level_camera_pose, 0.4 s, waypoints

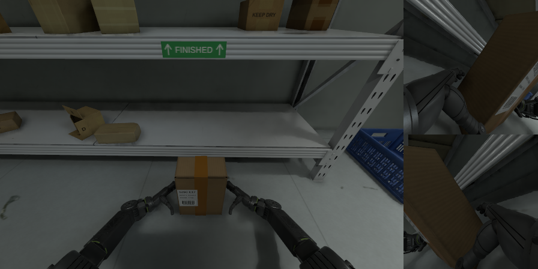R 95 650 401, -97 20 -15, -18 -14 97, 81, tips 13 -31 89, 17 110 90, 3 111 91, -10 111 88, -26 104 71. L -99 648 399, 97 20 -14, -17 14 -98, 81, tips 13 31 89, 17 -110 90, 3 -110 91, -11 -111 88, -26 -104 71. Base. Head 0 37. Camera 716, 0 60 80, 100 0 0
R524662350403520485482486597081t500500500i500500500m500500500r500500500l500500500 L475662350597520486483514402081t500500500i500500500m500500500r500500500l500500500 B500500500 E500500

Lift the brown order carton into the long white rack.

R520662350403520485482486597081l500501499 L480662350597520486484514402081m500499500l500499499
